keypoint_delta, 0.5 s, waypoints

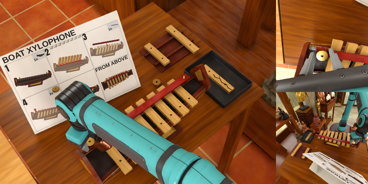R -202 1003 512, -1 100 0, 47 0 88, 38. Camera 1140, -4 82 57, 100 5 0

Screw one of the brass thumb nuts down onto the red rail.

R500501501556500498447500499
